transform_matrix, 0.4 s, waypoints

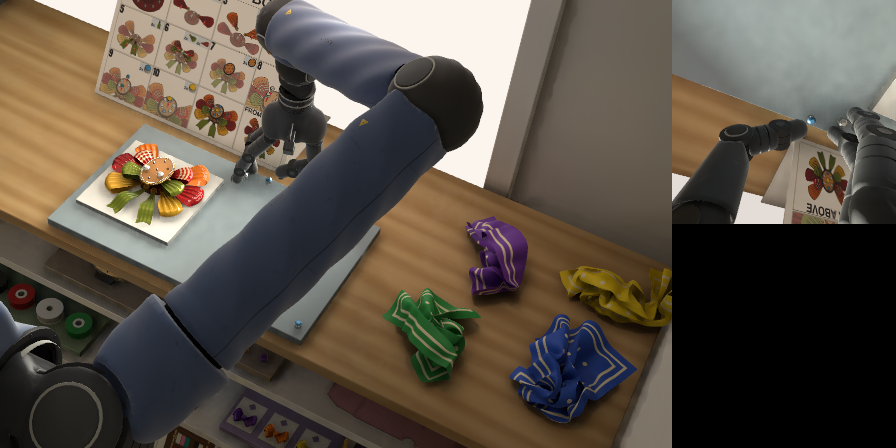R 808 -107 40, 0 0 -100, -32 95 0, 45, tips 0 16 158, 15 93 177, -15 73 178. Camera -436 -730 1416, 63 27 -73, 47 -88 8
matrix: -0.949 -0.316 -0.001 0.808 -0.316 0.949 0.001 -0.107 0.001 0.001 -1.000 0.040; gripper: 0.045; thumb: 0.000 0.016 0.158; index: 0.015 0.093 0.177; middle: -0.015 0.073 0.178

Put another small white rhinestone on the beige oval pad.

matrix: -0.949 -0.316 -0.001 0.808 -0.316 0.949 0.001 -0.107 0.001 0.001 -1.000 0.039; gripper: 0.044; thumb: 0.000 0.016 0.157; middle: -0.015 0.072 0.178
